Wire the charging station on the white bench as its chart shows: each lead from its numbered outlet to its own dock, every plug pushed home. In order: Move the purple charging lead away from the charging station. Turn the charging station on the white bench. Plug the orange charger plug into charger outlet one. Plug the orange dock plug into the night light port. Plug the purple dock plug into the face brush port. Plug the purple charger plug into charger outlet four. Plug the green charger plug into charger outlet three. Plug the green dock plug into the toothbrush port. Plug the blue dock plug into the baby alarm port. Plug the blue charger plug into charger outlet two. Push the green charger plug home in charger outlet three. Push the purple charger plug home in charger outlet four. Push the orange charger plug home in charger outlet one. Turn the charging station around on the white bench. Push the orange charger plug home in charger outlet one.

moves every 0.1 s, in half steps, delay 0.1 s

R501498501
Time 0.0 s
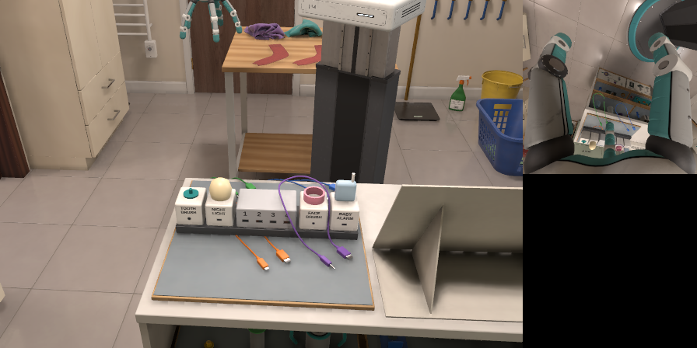C531 R461605627500600500581500441158t500410647i585472647m553573647r447573647l415472647e534476654

B501499501
B502496503
B504492507
B506487510
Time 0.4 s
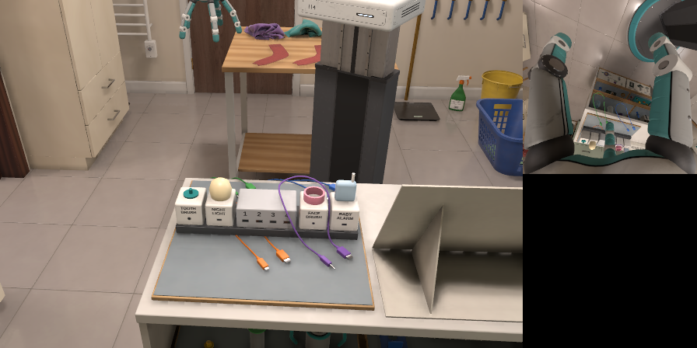C531 R460605627500600500581500441158t500410647i585472647m553573647r447573647l415472647e533476653

B508483514
B510479517
B513475520
B515471524
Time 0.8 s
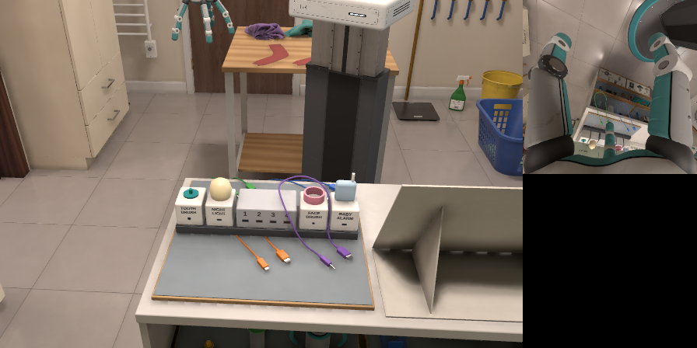C531 R454605623500600500584500445158t500410647i585472647m553573647r447573647l415472647e527476653

B517468527
B518465530
B520461533
B522457535
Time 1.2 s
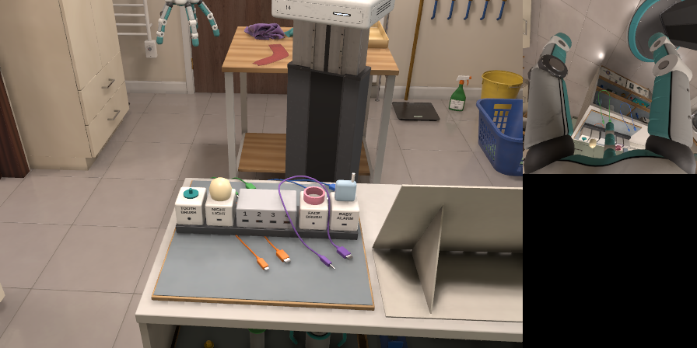C531 R443605615500600500588500453158t500410647i585472647m553573647r447573647l415472647e513476651

B524454538
B526452541
B527449543
B529446545
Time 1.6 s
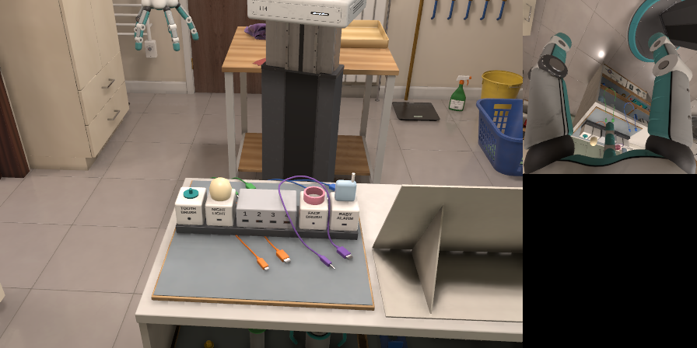C531 R428605603500600500593500463158t500410647i585472647m553573647r447573647l415472647e495476647

B530444547
R498500501 B531442549
B532440550
B533438552
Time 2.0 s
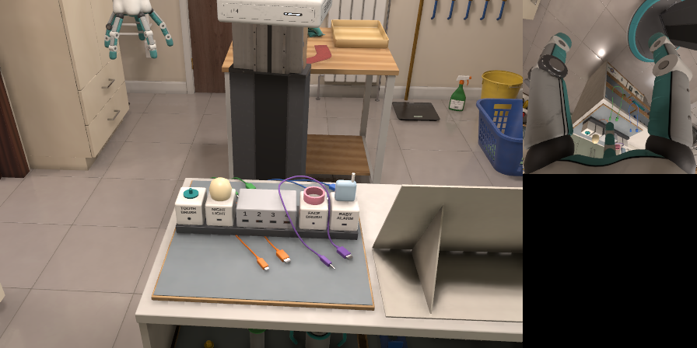C531 R413605586500600500597500477158t500410647i585472647m553573647r447573647l415472647e473476639

B534437553
B535436554
B536435555
B536434555
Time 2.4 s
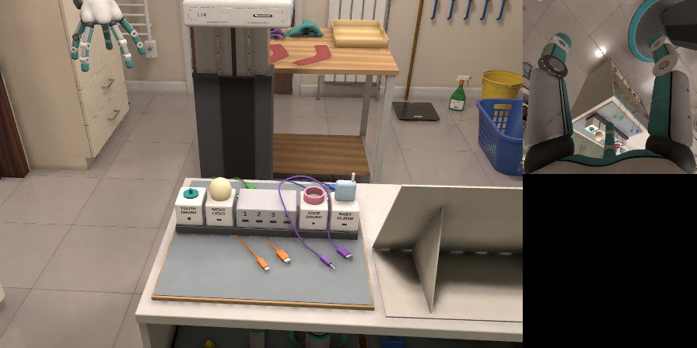C531 R398605564500600500600500493158t500410647i585472647m553573647r447573647l415472647e449476627

B536434555
B536434556
B536434556
B536435556
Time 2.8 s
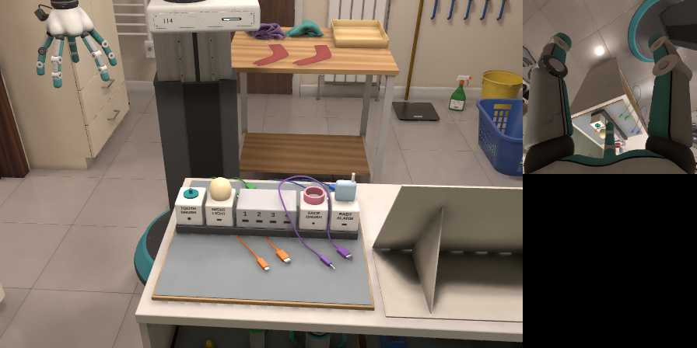C531 R387605539500600500600500510158t500410647i585472647m553573647r447573647l415472647e427476609

B536435555
B535436554
B534437553
B534438552
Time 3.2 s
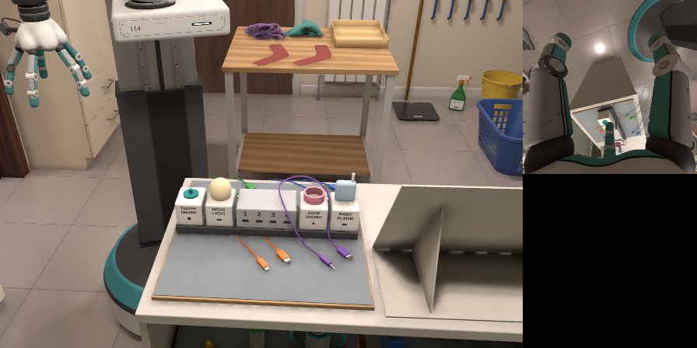C531 R381605512500600500596500526158t500410647i585472647m553573647r447573647l415472647e408476589

B533439551
B531441549
B530444547
B529446546
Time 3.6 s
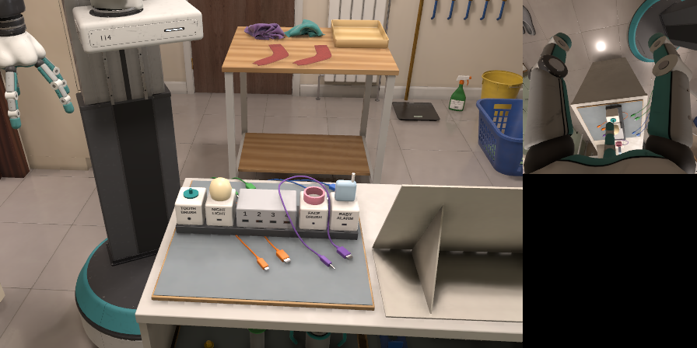C531 R379605488500600500591500541158t500410647i585472647m553573647r447573647l415472647e394476567

B528449544
B526451541
B524454538
B522457536
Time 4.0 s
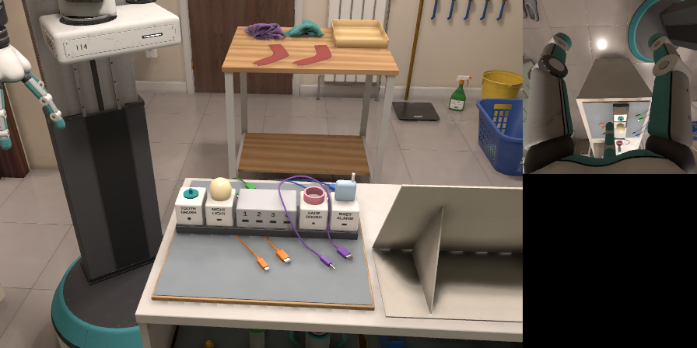C531 R380605467500600500585500552158t500410647i585472647m553573647r447573647l415472647e385476547

B521460534
B519463531
B517467527
B515471524
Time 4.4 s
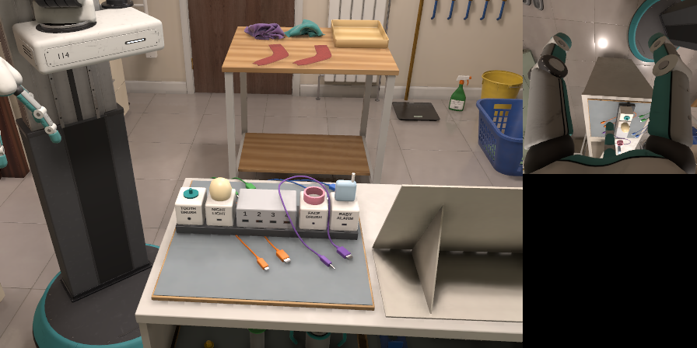C531 R383605451500600500580500560158t500410647i585472647m553573647r447573647l415472647e379476531

B513475521
B511478518
B509482515
B506487511
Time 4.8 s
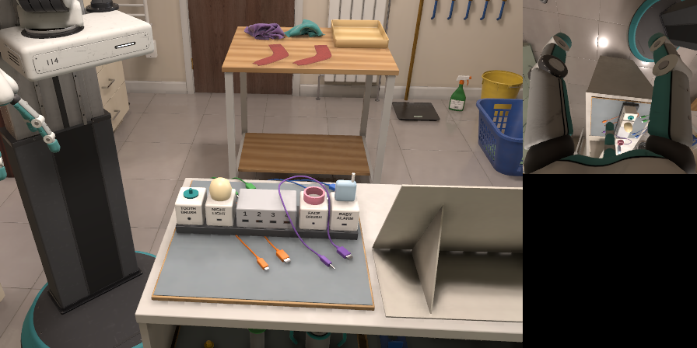C531 R385605442500600500576500565158t500410647i585472647m553573647r447573647l415472647e377476520

B504491507
B502495504
hold
hold
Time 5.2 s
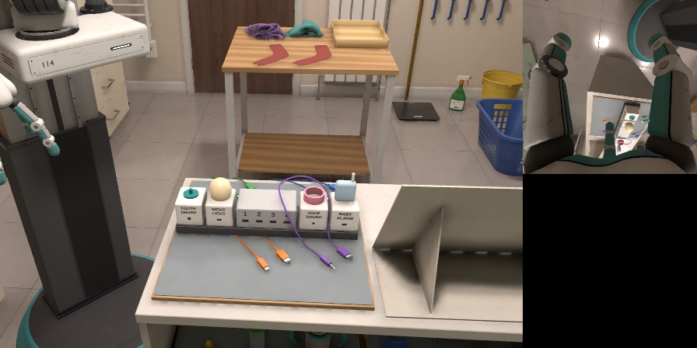C531 R386605439500600500575500567158t500410647i585472647m553573647r447573647l415472647e376476516

R510500506500498500500t500501500i499500500m499499500r501499500l501500500
R524504510502494501500t500505502i492503503m495493503r505493503l508503503
R545510518502490501500t500501500i499500500m499499500r501499500l501500500
R565512524502486501500t500503499i497501499m498498499r502498499l503501499
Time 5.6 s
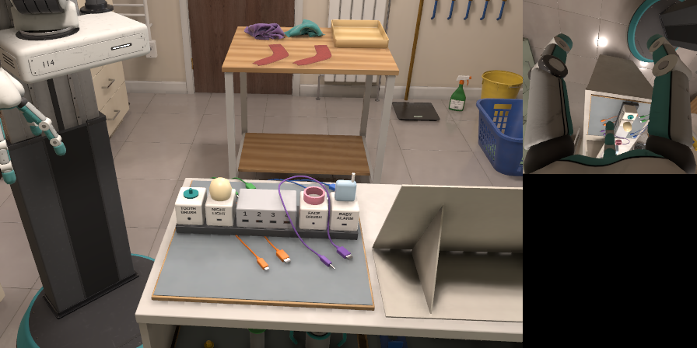C531 R390606440499600501573500569157t500413648i582473648m551570648r449570648l418473648e377476516

R583516533501482503500t500502499m499499499r501499499
R596520538501480503500t500505499i497501499m498497499r502497499l503501499
R600522539501478503500t500507500i496501500m497495500r503495500l504501500
R598520539502478501500t500509500i494502500l506502500
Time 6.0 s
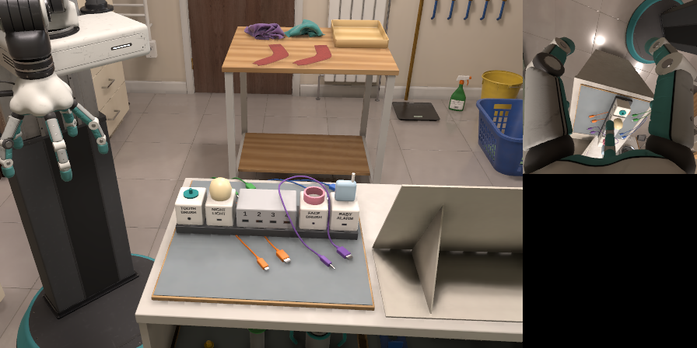C531 R409610447497600501562501578150t500417647i580474647m549567647r451567647l420474647e383477516

R593520539502478501500t500510500i492503500m496495500r504495500l508503500
R591520538499478502500t500508500i491503500m495493500r505493500l509503500
R592520536497480501500t500506500i490503500m494492500r506492500l510503500
R594522537498480499500t500505500i490503500m494491500r506491500l510503500
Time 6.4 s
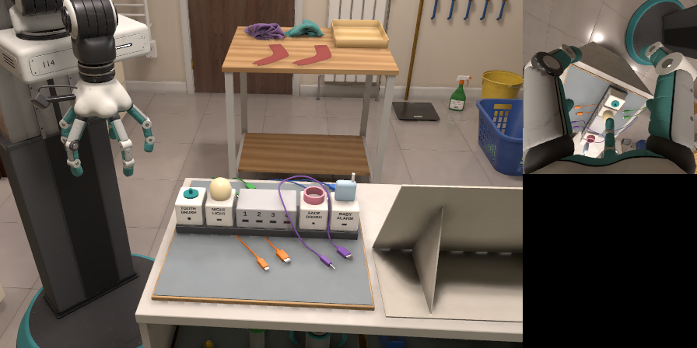C531 R430615455494600500548503587131t500428647i570477647m544560647r456560647l430477647e393479515

R594520537498480499500t500505500i490503500m494491500r506491500l510503500
R592518536497482498500t500506500i495502500m494492500r506492500l505502500
R592520536497482498500t500506500i495502500m494492500r506492500l505502500
R594522537498482496500t500507500i494502500m497497500r503497500l506502500
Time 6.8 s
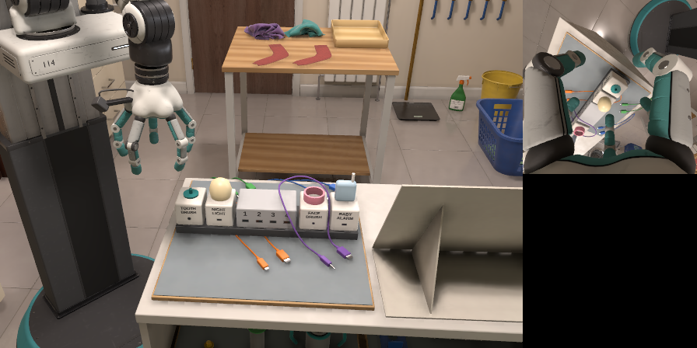C531 R451619463494600497535505593110t500434647i561480647m537550647r463550647l439480647e404483515

R597520537496484495500t500508500i492503500m497496500r503496500l508503500
R594516537494486494500t500508500i490503500m496495500r504495500l510503500
R593516539494486494500t500508500i489504500m495493500r505493500l511504500
R594518537496486495500t500509500i490503500m494491500r506491500l510503500
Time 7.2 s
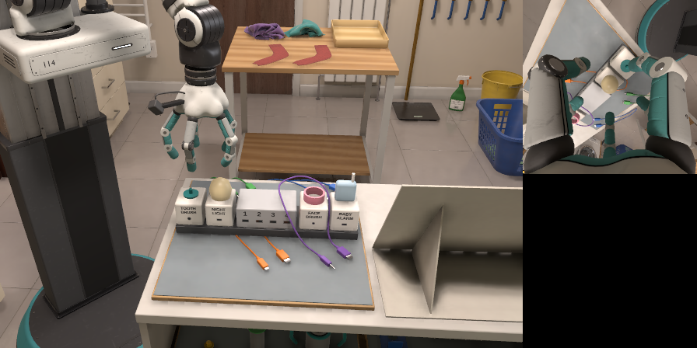C531 R473624471496600493524507597095t500444647i552483647m532545647r468545647l448483647e415488517

R594518537495488492500t500510500i490503500m493491500r507491500l510503500
R592520536495488492500t500511500i495502500m497496500r503496500l505502500
R592520536493488491500t500511500i495502500m497495500r503495500l505502500
R593522535494490490500t500505500i494502500m496494500r504494500l506502500
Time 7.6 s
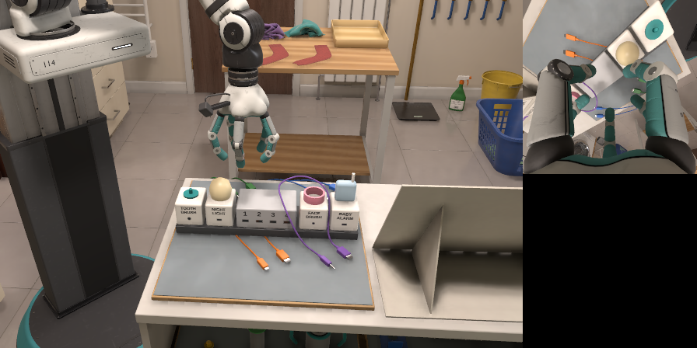C531 R494629479501599489515510598073t500456647i542486647m526537647r474537647l458486647e426495520

R594522533495492488500t500505500i491503500m494492500r506492500l509503500
R593524532495492488500t500506500i490503500m493491500r507491500l510503500
R582524530494494490500t500510500i495501500m496495500r504495500l505502500
R568526527496496491500t500505500i495502500m496495500r504495500l505502500
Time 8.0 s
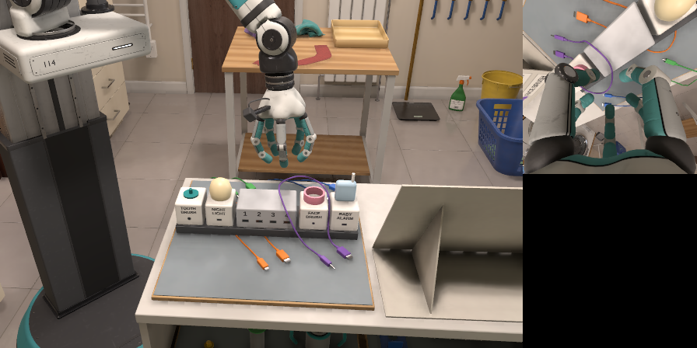C531 R515634486509599486509513599054t500464647i533489647m520528647r479528647l467489647e436504523

R546528520498496492500t500505500i495502500m497495500r503495500l505502500
R526528511t500504500i495502500l505501500
R511520504499498497500t500509497i489503495m493490495r508490495l512503495
R501514503t500501500i498500500m499499500r501499500l502500500
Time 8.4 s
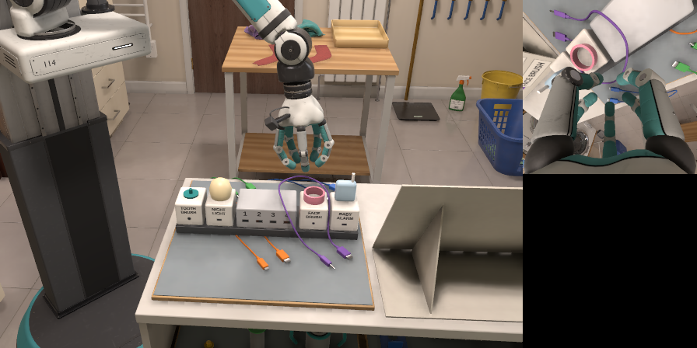C531 R525641490513598485508515599042t500471647i528491647m517523647r483523647l472491647e443512525

Rt500500501m500501500r500501500
Rt500498501
R497498498
hold
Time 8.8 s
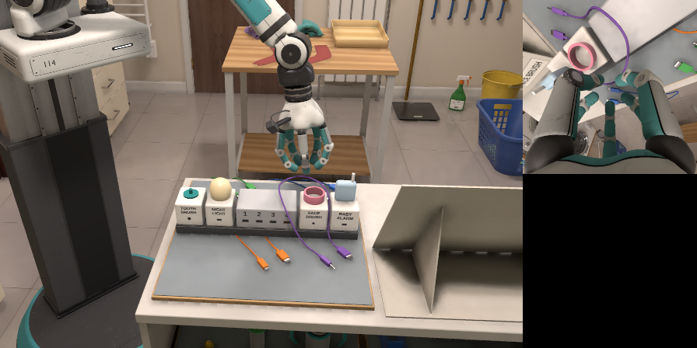C531 R525642490513598484508515599039t500472647i526491647m516522646r484522646l474491647e444513525

hold
hold
R495496501
R495494501
hold
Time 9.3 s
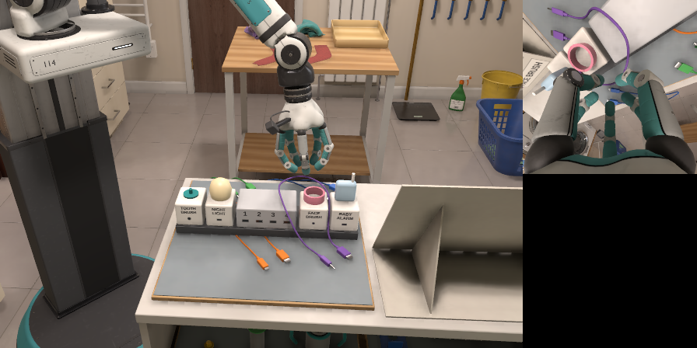C531 R525642490513598484508515599039t500472646i526491647m516523647r484523647l474491647e444513525

hold
hold
R494506510
R493516519499500497500
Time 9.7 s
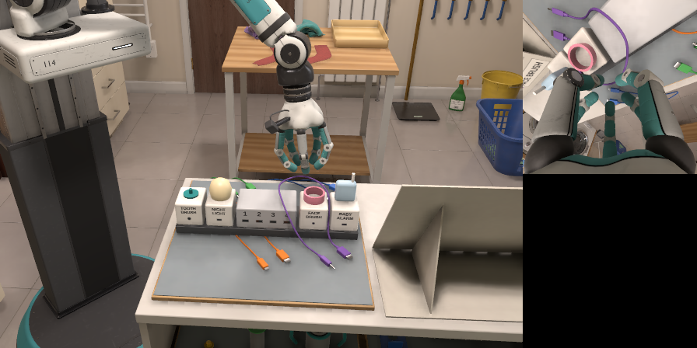C531 R525642490513598484508515599039t500472646i526491647m516523647r484523647l474491647e443513525

R494528515
R494534506
R497536501
R497532501t500501500i498501500m499499500r501499500l502501500
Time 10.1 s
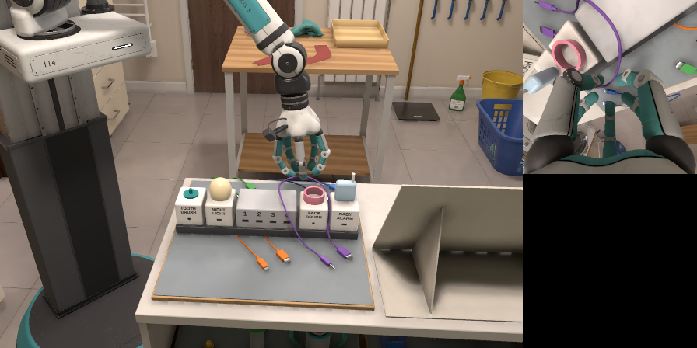C531 R524649493514598484508515599039t500472646i526491647m516523647r484523647l474491647e445515526

R497522501i498501499m499498499r501498499l502501499
R498514499t500504498i493502497m496494497r504494497l507502497
Rt500502500i499501500m499498500r501498500l502501500
Ri497501499m499498499r501498499l503501499
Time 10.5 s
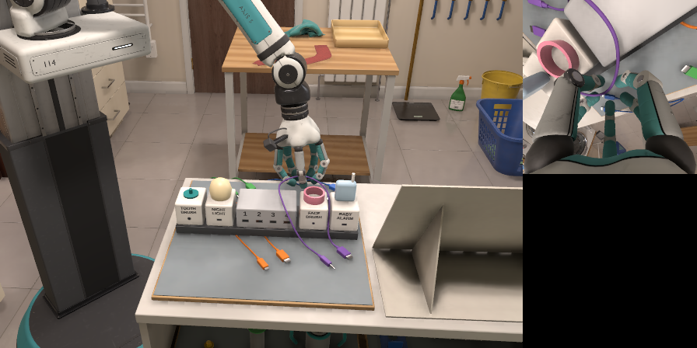C531 R524654493514598484508515599033t500475645i523493645m514519645r486519645l477493645e447519525

Rt500498502i502500502m502502502r498502502l498499502
R497498501t500502501i498501501m499499501r501499501l502501501
R497498501t500504500i497501501m499498501r501498501l503501501
Rt500506500i495501500m497497500r503497500l505502500
Rt500505500i495501500m497496500r503496500l504501500
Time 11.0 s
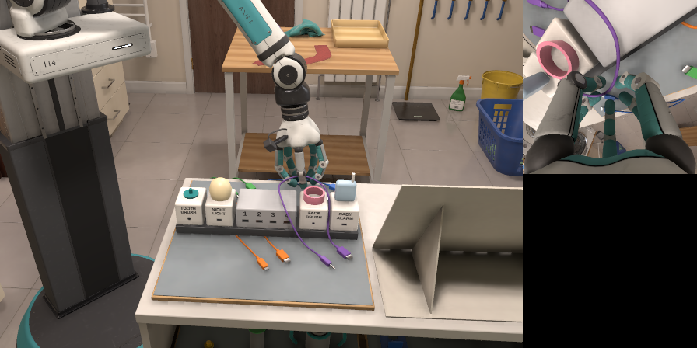C531 R524654493514598484508515599030t500477647i521493647m514519647r486519647l479493647e447519525

Rt500501499i498500499m499499499r501499499l502501499
Rt500504498i493502497m496495497r504495497l507502497
Rt500502500i499501500m499499500r501499500l501500500
Rt500501500i499501499m500499500r500499500l501500499
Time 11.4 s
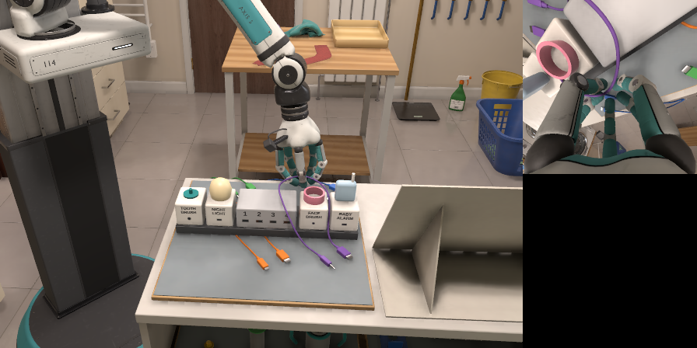C531 R524654493514598484508515599020t500481645i516495645m511515645r489515645l484495645e447519525

Rt500503499i496502498m498496499r502496499l504501498
Rt500500501i500500501m501501501r499500501l500500501
Rt500503501i498500502m498498501r502498501l502501502
Rt500503501i499500502
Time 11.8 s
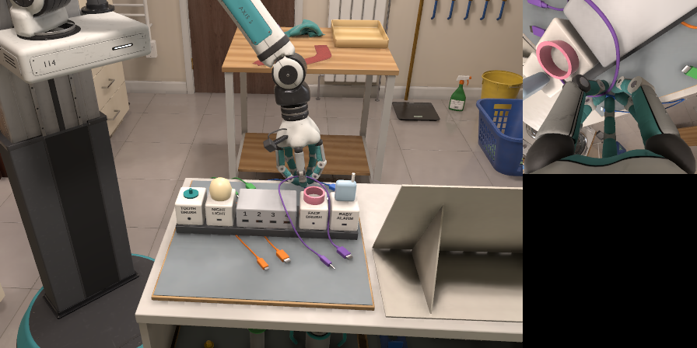C531 R524654493514598484508515599017t500483646i514496645m510514645r490513646l486495645e447519525

Rt500505500i496501500m498497500r503497500l504501500
Rt500504500i496501500m497496500r503496500l504501500
Rt500501499i498501499m499499499r501499499l503501499
Rt500505498i493502497m496495497r504495497l507502497
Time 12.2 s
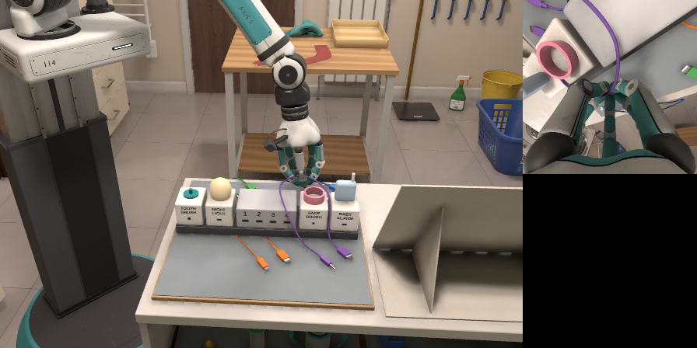C531 R524654493514598484508515599010t500487647i512496647m508511647r492511647l488496647e447519525

Rt500502500i499500500m499498500r501498500l501500500
Rt500502499i497501498m498498499r501498499l504501498
Rt500505497i492502495m496494496r504494496l508503495
Rt500503500i498501500m499498500r501498500l502501500
R497496501t500504501i497501501m498497501r502497501l504501501
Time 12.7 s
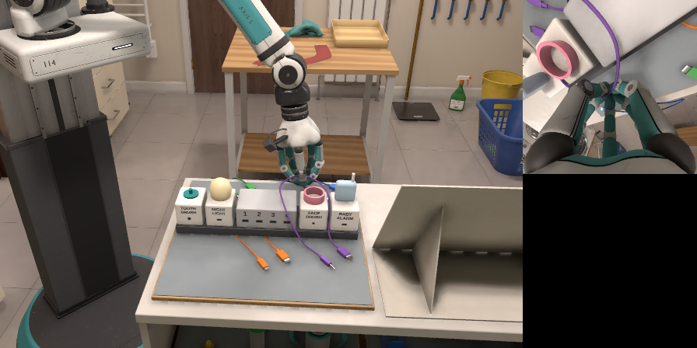C531 R524654493514598484508515599007t500489646i510497646m507510646r493509646l490497646e447519525

R497492501t500504500l504501500
R496484502t500507499i493502501m497495499r503495499l508502501
R496474502t500508498i491502500m495493501r505493501l509503499
R497462501i490503498m495492500l510503498
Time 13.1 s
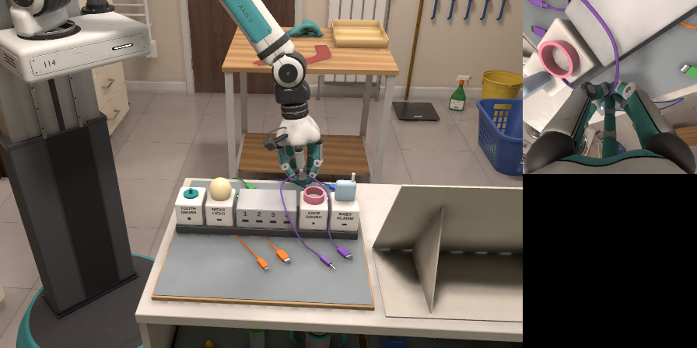C531 R524653493514598484508515599006t500490648i510497649m507510648r493509648l490497649e447518525

R496454500t500510498m494491498r506491498
R496466500i490502496m493490496
Rt500510495i488503495m492489494r508489494l512504495
Rt500513492i482505492m489484491r511484491l517506492
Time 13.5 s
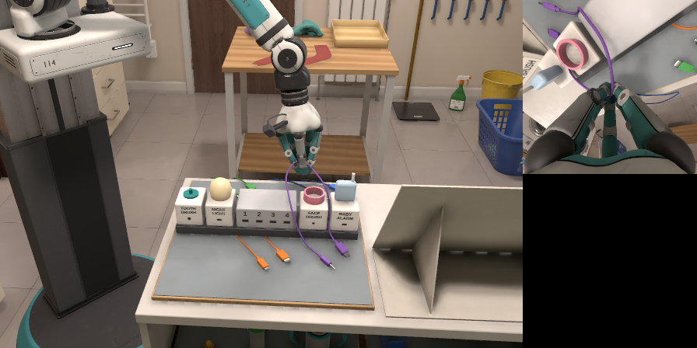C531 R524645493514598484508515599004t500491651i510498651m506509652r494509652l491497651e444513526

Rt500516490i478506488m486481488r514481488l522507488
hold
R498494499
R500490496l521506489
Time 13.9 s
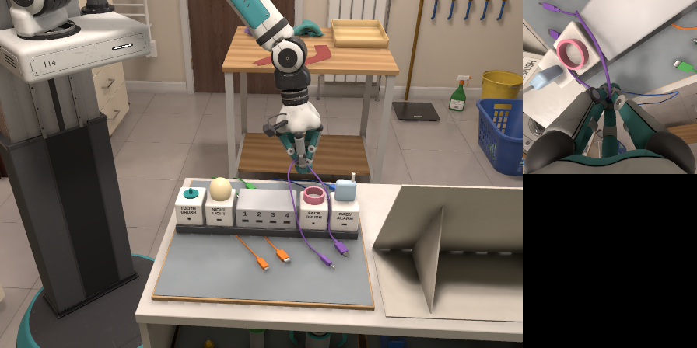C531 R524645493514598484508515599002t500493649i508499651m505509652r494508652l492498651e444513526

R501482491
R500476488
R503468483498500499500
R505460475
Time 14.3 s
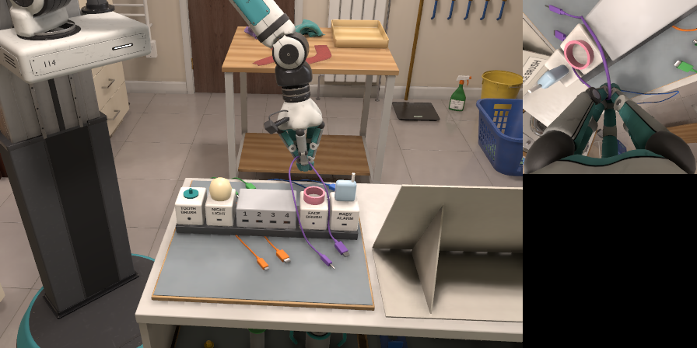C531 R525642491514598484508515599002t500492649i507499650m505509652r494508652l492498651e443512526

R509454466497500498500
R513450459496500495500
R515444451496500495500
R518438443493500496500
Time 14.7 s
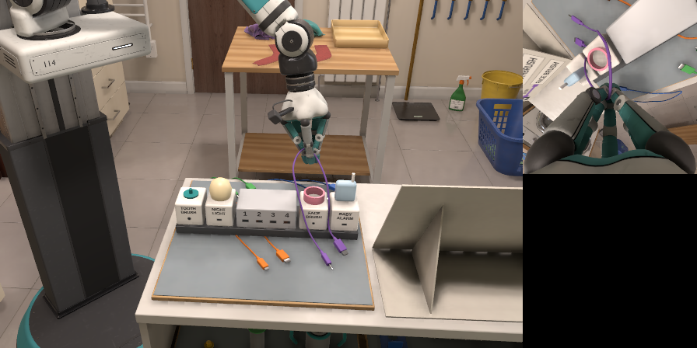C531 R527633484516597482508517598002t500492649i507499651m505509652r494508652l492498651e441510524

R520438435493500496500
R522442432492500493500
R521444429492500493500
R519440430492500493500
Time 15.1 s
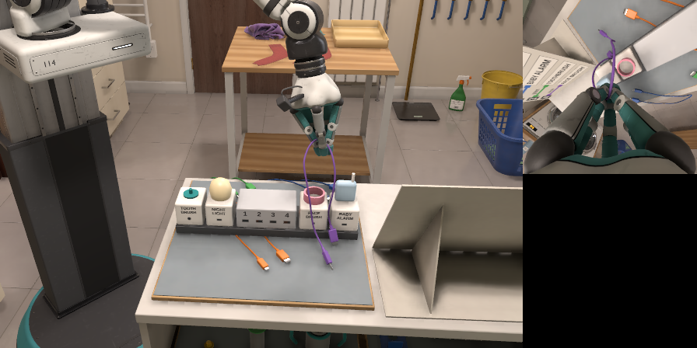C531 R532620470520595478509521597002t500492649i507499651m505509652r494508652l492498651e439509520

R516438435492502493500
R513438443492500493500
R510434452493500496500
R505430461495500497500
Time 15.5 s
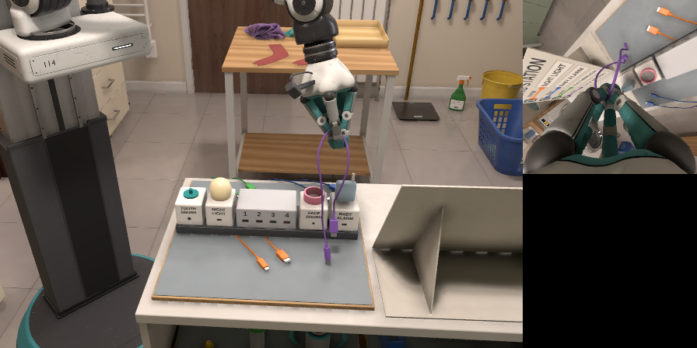C531 R537608456524593473510526596002t500492649i507499651m505509652r494508652l492498651e437509516

R493426473
R483424485
R478424501502500501500
R475428518505500503500
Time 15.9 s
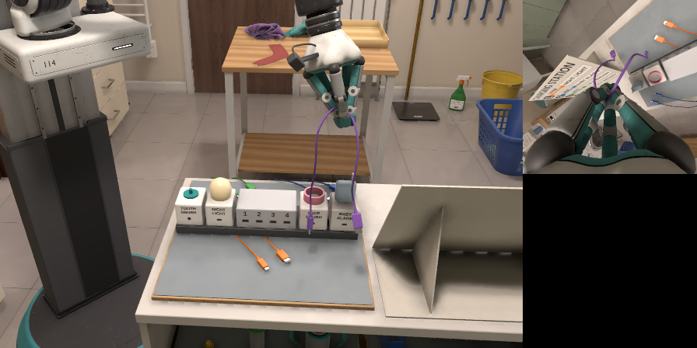C531 R536592450525592471510528596002t500492649i507499651m505509652r494508652l492498651e434506515

R475434534506500506500
R475444546508500507500
R474456559509500508500
R475464569511500509500
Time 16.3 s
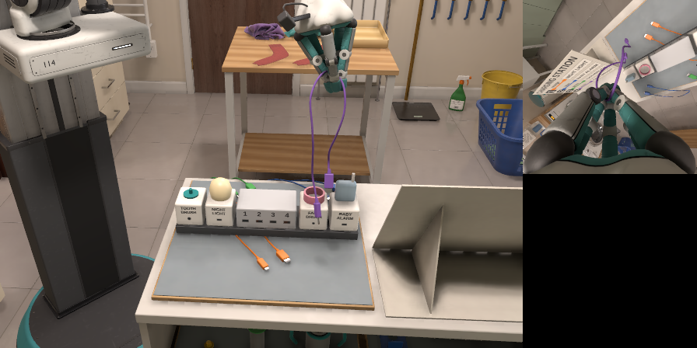C531 R532579456522594475509524597002t500492649i507499650m505509652r494508652l492498651e429498519

R477476575512500512500
R480488577512500512500
R482504573513500510500
R486518571513500510500
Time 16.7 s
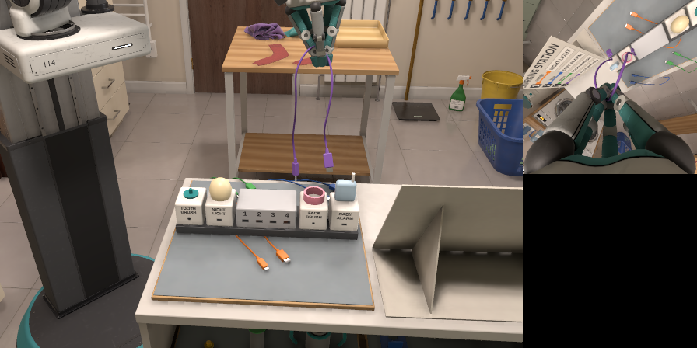C531 R527574472515597482508517598002t500492649i507499650m505509652r494508652l492498651e426493525

R488528563511500509500
R490536557509500508500
R491540543508500507500
R493544535506500506500
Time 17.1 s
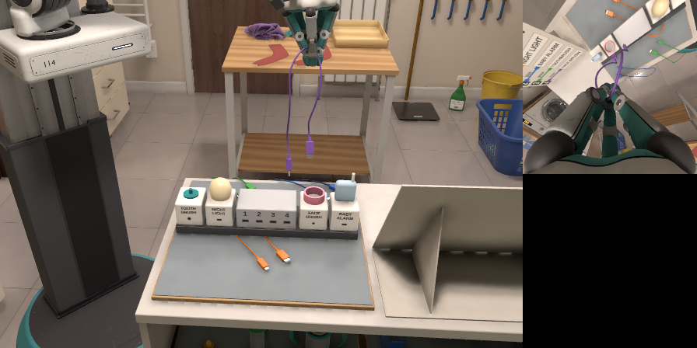C531 R525580486508599490507510599002t500492649i507499650m505509652r494508652l492498651e427492529

R495544525505500503500
R495544516505500503500
R495540509
R496534502502500501500
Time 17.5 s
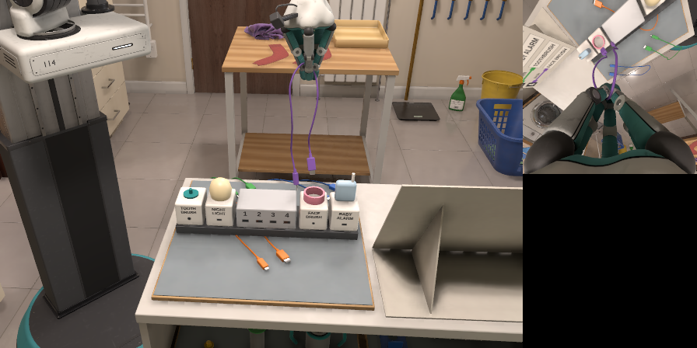C531 R524590492505600494507506600002t500492649i507499650m505509652r494508652l492498651e430495529

R496524500
R496516500
R497506501
hold
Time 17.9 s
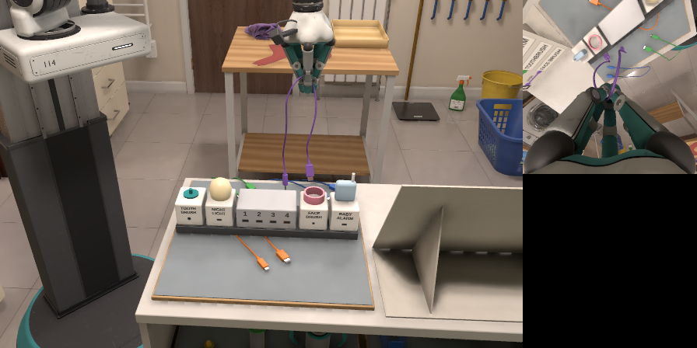C531 R524596493504600495507505600002t500492649i507499650m505509652r494508652l492498651e431496528

R497498501
hold
hold
R495508501
